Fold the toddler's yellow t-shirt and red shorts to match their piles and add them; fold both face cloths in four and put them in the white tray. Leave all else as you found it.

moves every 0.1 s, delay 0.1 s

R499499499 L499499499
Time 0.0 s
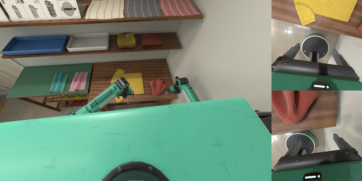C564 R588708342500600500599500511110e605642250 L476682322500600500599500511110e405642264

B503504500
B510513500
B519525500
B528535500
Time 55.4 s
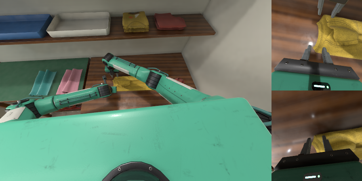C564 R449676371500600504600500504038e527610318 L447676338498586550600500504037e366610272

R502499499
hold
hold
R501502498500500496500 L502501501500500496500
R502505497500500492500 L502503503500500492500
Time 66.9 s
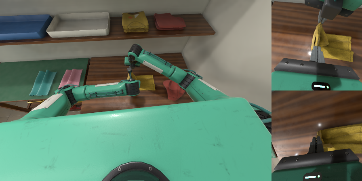C564 R491649372480595523598520504003e581616317 L492647341488574566599512504002e405619298

R526497500501500505500 L528497500500500502500
R525500499499500505500 L528500500499500503500
R525502500498500506500 L528503500498500504500
R525507500497499506500 L528507500498500504500
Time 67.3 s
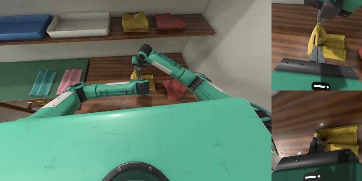C564 R501649372472594522596528504003e592617312 L504648341484575565598517504002e419620301

R524510500498499506500 L528509499498500503500
R524513499498499506500 L527512499498500503500e531501503
R523513499498499506500 L526513499498500504500e531500503
R522514501498500506500 L523514500498499504500e529500501
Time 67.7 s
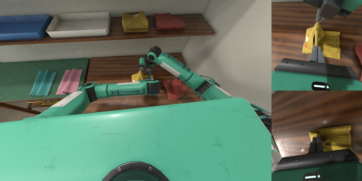C564 R510654372465592518594535504003e602618306 L514653342481575563598522504002e432621303

R521515501497500506500 L521515499497499503500
R518514500497499505500 L520515499496499502500
R516515500496498504500 L519515499495499502500
R516515500496498504500 L518515499494499502500
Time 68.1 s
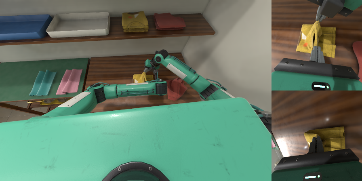C564 R518661373458590513591542503003e608619300 L523660342476578558596526504002e444621301

R516517500496498503500 L516516499494499501500
R514518499496498503500 L516518499494499501500
R513519499496498503500 L515519500495499502500
R513520499496498504500 L514519500495498502500
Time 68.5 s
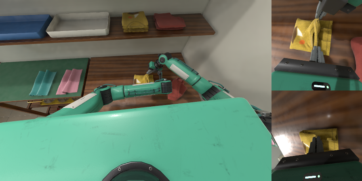C564 R526670373452588505588547503003e610620298 L531669342472582550595530504002e453622299

R511519499496498503500 L511518499495498501500
R506512499498499502500 L506511499e512497499
L502503499499500500500e505497502
L499499499
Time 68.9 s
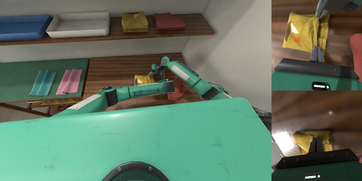C564 R528675373450587502587550503003e609621296 L533673342471584546595531504002e458622297

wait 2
R500499499
R499499499 L499499499
L498499499
hold
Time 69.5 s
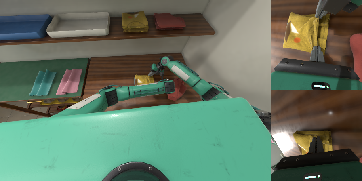C564 R528674373450587502587550503003e610621296 L533673342471584546595531504002e458622298

hold
R499499499
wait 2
R502502501 L501502498
R504504503 L503506498e505495502
R504504503 L503506498e505492505
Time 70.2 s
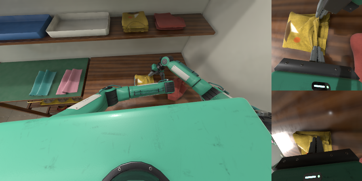C564 R529676374450587502587550503003e609621296 L534674342471584546595531504002e459621298

R502502502500500500514 L502503499499500500514e504493505
R501500501500500500506 L501501498499500500507e502497503
R501498500500500500513 L500500498500500500511e501499501
L499499499
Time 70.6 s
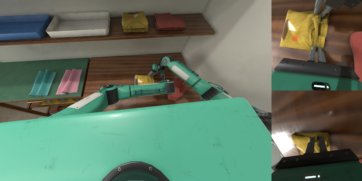C564 R530676375450587502587550503007e609621296 L534675342471584546595531504008e459620299

R501497499500500500512 L499498499500500500511
R503495499 L500496499
R505492499500500500515 L502492498500500500503
R507487500 L504486497
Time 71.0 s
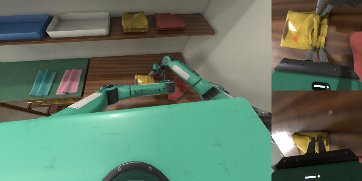C564 R532674374450587501587550503022e610620296 L535674341471584546595531504022e460619299

R508484500 L505484496e503491506
R505488499 L503488497e502491507
R501495499 Le501495504
hold
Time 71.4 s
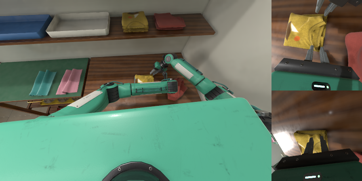C564 R534671375450587501586550503022e612618296 L536670341471584546595531504022e460617301

hold
hold
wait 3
R497496499503493497500 L494495498501494496505
R494493499505486495505 L490490497501488492504
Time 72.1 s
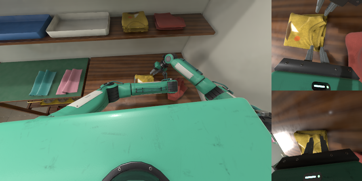C564 R533670375451587501587549507022e612618297 L535669341471584545595529507025e459617301

R492492499506484494500 L487489497502485491500
R492494499506484493504e494491514 L488490498502485491500
R492493499507483494500 L488491498502485491500
R492493499506483494500 L488492497501485491504
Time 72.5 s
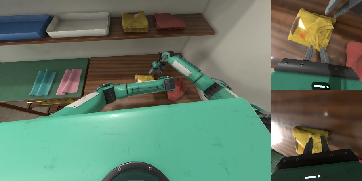C564 R530668375460592498585538536026e610615302 L530665340474587541594514531026e454621300

R491494498506484494500 L487495497501485491500
R490494498506484494500 L487495498502485491500
R490495499506483494505 L487498498502485491500
R489496499506483493504 L487499498502485491500e488508494
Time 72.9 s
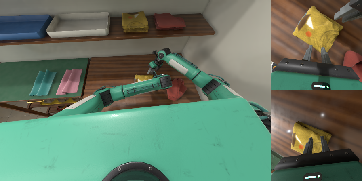C564 R527666374468595497578528556030e607613307 L526664339477590537587502549030e449626296

R488497499506484494500 L487500498502485491500
R488498499506484494500 L486499499502485491504
R489498499503484495500 L486499498502485491500
R488498498500484497500 L486499498502485491500
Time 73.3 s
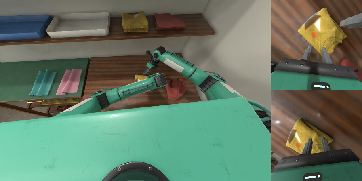C564 R522665375476597498564517575030e603611312 L520664339481592535573490567034e444630292

R487499499498484497505 L486499498502484491500
R485499500497485497504 L486499498501484491500
R484499500497485497500 L486499498501485491500
R484500499498484497500 L485500499502485491503e487509489
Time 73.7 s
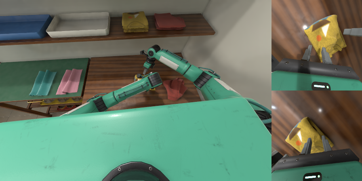C564 R516666375482598489546518587034e595609317 L515664339486593533554480582034e439635286

R484500499498484497500 L486500498502485491500e488509489
R484500500498485498503 L487500498502485491500e489509487
R483499501498485498500 L486500499502485491500
R483500501498484497500 L485500500502485491500
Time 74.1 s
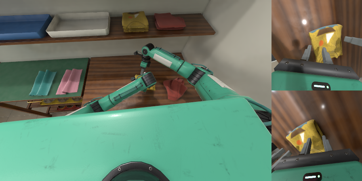C564 R509666375490598482523520595037e585607322 L508664338492594533528471591037e434639281

R481501501498484497500 L484501500502484491500
R481502500497485497503 L485501499502484490503
R480502500498485497500 L485500499502485490500
R482503500498485497500 L484501499502486492500
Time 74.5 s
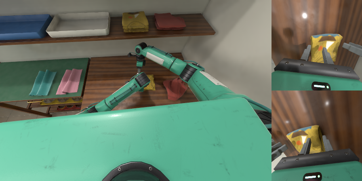C564 R502667376497597477504523597040e573605327 L503665338497594534505467594040e431643272

R488502500499491498500 L490501499501491495500e493503492
hold
hold
L501499499
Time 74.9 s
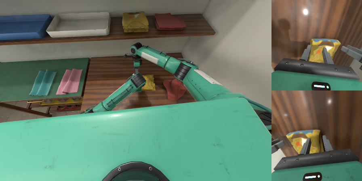C564 R499668376501597476497524597040e569604328 L500665338498594534496466594040e429644270

hold
hold
R501504498 L498507501498501500500
R502510496501501500503 L496515502496501500500
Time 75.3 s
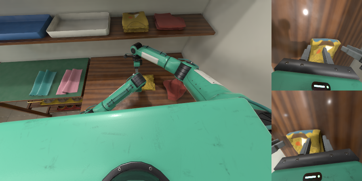C564 R500669376501597476497524597040e569604328 L500667339498595532497468595040e429644270

R503513495 L496518503495501500500
R503511496501501500496 L497516503495501500500
R502510497501501500500 L498514501494502499500
R500510497501501500500 L499513500495502499500
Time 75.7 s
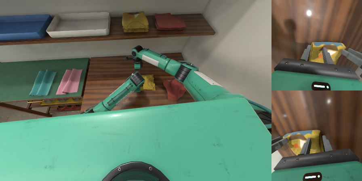C564 R501674374501597477499523597039e570607326 L499674340499597525498475597040e429644270

R499509498 L499512500497501500500
R499508499 L499510499e499500502
R500508499 L499509499e498500501
R500509499 L499509499e499500500
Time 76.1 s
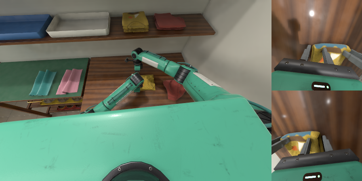C564 R500678374500597478499522597039e569608325 L499678340499597523499477597040e429644270

R500509499 L500508499
R500508499 L500507499
R501505499 L500504499
hold
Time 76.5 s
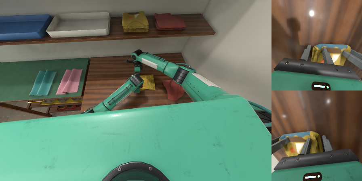C564 R500681375500598478499522598039e568609325 L499681341500597523499477597039e429645270

hold
R501502498498501500500 L500502501501500500500
R500501498497501500496 L500502502502500500495
R501501496497500500500 L500501503503500500500
R501501495497500500495 L500501504504500500496
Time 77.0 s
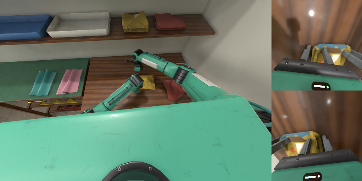C564 R501681375500597476500524597035e567609325 L499681341500597524499476597035e429645270

R500500495496500500500 L501501504504500500500
R500500496496500500496 L501501502504500500494
R500500496497500500500 L500501503504500500500
R501499496497500500495 L500500503504500500496
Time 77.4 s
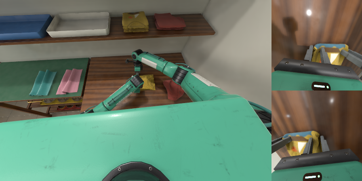C564 R501681373500596471499529596026e566609325 L499681342499596529499471596026e428645269

R500499496497500500500 L500500503504500500500
R500499496497500500495 L500500502503500500495
R499499496497500500500 L500500502503499500500
R499500497497500500495 L500500501503499500495
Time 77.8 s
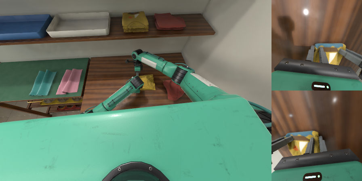C564 R501680371500594466499534594017e565609325 L499681344499594534499466594017e427645268

R499499497497500500500 L500499501503500500500
R500499497498500500500 L500500502503500500500
R500500497499500500500 L500500501
hold
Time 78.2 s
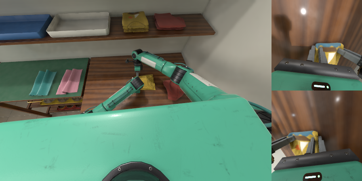C564 R501680371500593463499537593013e564609325 L499680344499593537499463593013e427645268

hold
R500499499500500500494 L500500499500500500493
hold
hold
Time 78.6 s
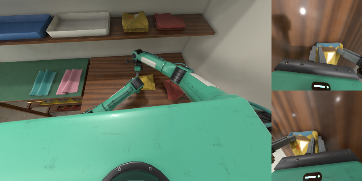C564 R501680371500593463499537593008e564609326 L499680345499593538499462593007e427645268

R500501499
hold
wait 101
R501496497500502501500e505497501 L500497497500502501500
R502491496500504502500 L499492494500504503500
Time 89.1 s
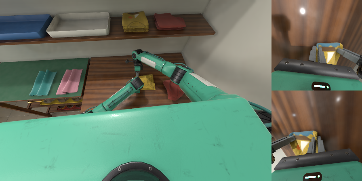C564 R501680370499593462500538593007e565609326 L499680344499593538500462593007e427645268

R503489496501505503500 L500488493500505504500
R503487495501505504500 L500487494500505504500
R502486494500505504500 L500486494500505503500e497496509
R502486494500505504500 L500485494500505503500
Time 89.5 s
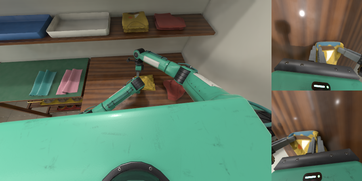C564 R502675368491593464505537593007e572609324 L499675342497592538509462592007e426644270

R503485494500504503500 L500485494500505504500
R503484494500505503500 L501485494500505504500
R504483493501507504500 L500485494501507504500
R504483492501509504500 L499484494501509504500
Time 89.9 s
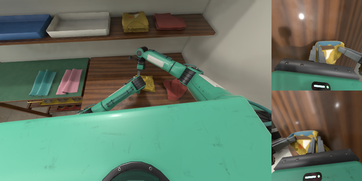C564 R503669367485592465509537593007e580610322 L499669340495592538517463591007e425643272

R505482491501510504500 L497484493501510504500
R504482491501510504500 L497483493502510504500
R504482490501510504500 L495482493502510504500e489493510
R503482490501509504500 L494481494501509504500e489492511
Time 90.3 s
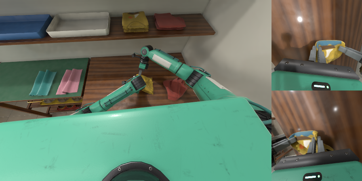C564 R505661363474592470522536591007e590611318 L498662337495591542534462586007e421641275

R504481491501509504500 L493481495501509504500e489493510
R504481492501510504500 L493481495501510504500
R504481493501510504500 L492481495501510504500
R502481494501510504500 L492481497501510504500
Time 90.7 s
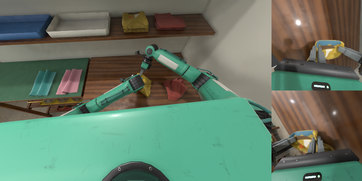C564 R507654360465591476531535588007e598612314 L495655335496590543546463581007e417638279

R500482495502511504500 L491482499502511504500
R499482497502512504500 L490482501503512503500
R498482498503513503500 L489481502503513503500e480487511
R496482498503513503500 L487481503503513503500e479486511
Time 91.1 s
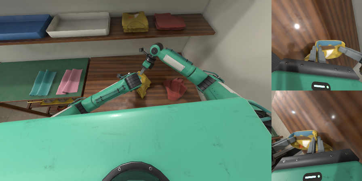C564 R507646359456589487545535582007e604612310 L491646335499588547563463569007e410634283

R495481498503513503500 L486480505503513503500e478486510
R495481498503512503500 L485481506503513503500e478485509
R495481497503512504500 L486481508503513503500
R495482497502513504500 L487482509502512503500
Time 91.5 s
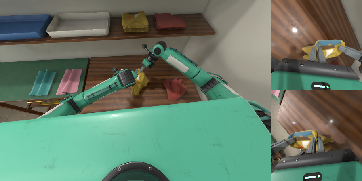C564 R505638358451587499558534574007e607613308 L485638338505586551576464554007e401627287

R496482498502513503500 L488482509502512503500
R496483499503513503500e504498498 L489483509503513503500
R497484499505512503500 L491483509505513503500
R498484499506512502500 L492483510506512503500
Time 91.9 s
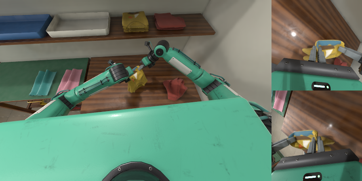C564 R504632358448585511568534565007e609612306 L481632342510584553585465540007e393621289

R497484500506512502500 L493484510506511502500
R497484501506512502500 L494484511506512502500
R497485501506511502500 L493485511506512502500
R497485502506511502500 L493485511506512502500
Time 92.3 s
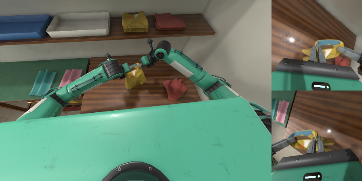C564 R503625358449581527578531555007e609614305 L479625347517580558592466521007e386615290

R497485503506512502500 L493486511506511502500e482484501
R498485503506512502500 L494486512507511502500
R498486503506511502500 L494486514506512502500
R498486503506512502500 L494486515506512502500
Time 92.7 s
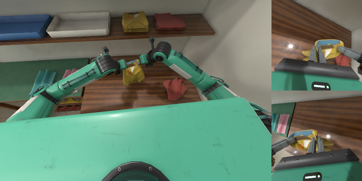C564 R502619360452577542585529543007e607615305 L476620352524575561595468502007e380609291

R498487504506512502500 L495486515506512502500
R498489504506511502500 L497488514506511501500
R498493502504507501500 L499492509504507501500
hold
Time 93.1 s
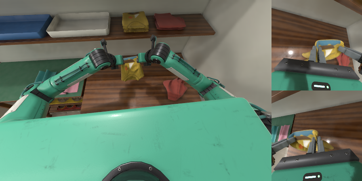C564 R501615362458571556590529532007e603618306 L474615359532571563594471485007e375605290

hold
R501499499
hold
hold
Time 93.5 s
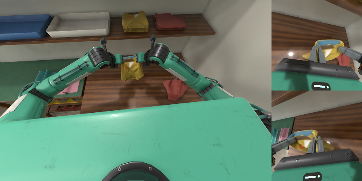C564 R501614362458571557591529531007e603618306 L474615359532571563594471484007e375605290

hold
hold
hold
hold
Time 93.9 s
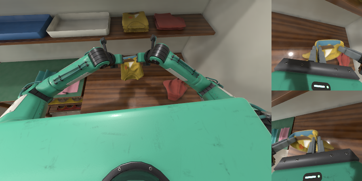C564 R501614362458571556591529531007e603618306 L474615359532571563594471484007e375605290

hold
hold
hold
hold
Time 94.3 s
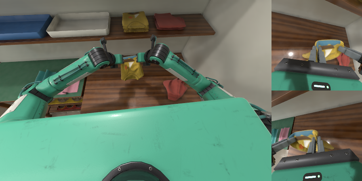C564 R501614362458571556591529531007e603618306 L474615359532571563594471484007e375605290

hold
hold
hold
hold
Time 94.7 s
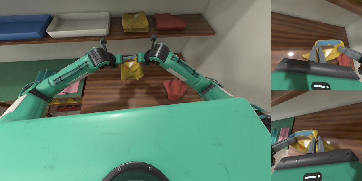C564 R501614362458571556591529531007e603618306 L474615359532571563594471484007e375605290

B497503500
B489513500
L499499497 B481524500
B476530500
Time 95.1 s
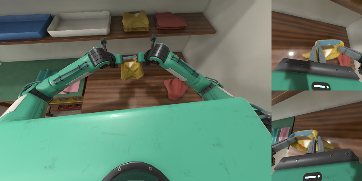C564 R501615361458571556591529531007e601617304 L474615358532571562595472484007e374604289

B478527500
B486517500
hold
hold
